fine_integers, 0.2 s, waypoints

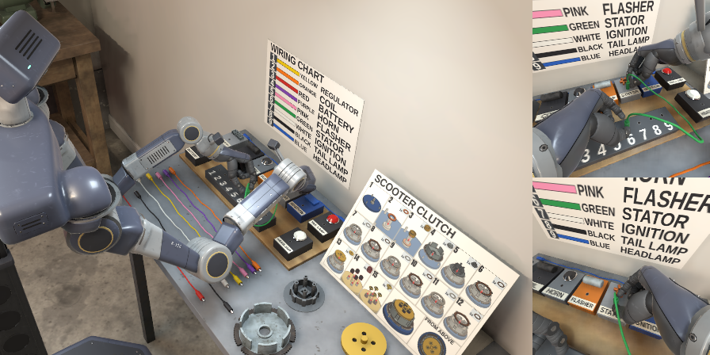R 697 -68 75, -2 54 -84, 100 1 -2, 7, tips 15 31 124, 16 63 125, 6 44 74, -10 40 66, -21 39 59. L 585 -7 74, -2 -55 -84, -100 -1 4, 7, tips 15 -31 125, 16 -63 125, 6 -44 72, -10 -41 65, -21 -40 58. Base. Camera -101 -1022 1114, 46 62 -63, 82 -57 4
69726,-6760,7486,-18857,-18978,-5306,702,1514,3122,12425,1553,6295,12529,611,4354,7414,-970,4000,6592,-2143,3918,5943,58501,-686,7390,19054,-18578,5313,735,1499,-3086,12451,1551,-6292,12549,633,-4350,7161,-978,-4084,6462,-2138,-3953,5849,0,0,0

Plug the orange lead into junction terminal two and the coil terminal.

69562,-7677,9970,-19027,-19178,-4922,725,1482,3104,12429,1576,6298,12587,605,4363,7433,-976,3977,6586,-2129,3914,5934,58364,462,9972,19280,-18862,4919,726,1501,-3142,12404,1468,-6220,12552,620,-4357,7299,-980,-4088,6544,-2160,-3952,5926,3,-6,-2
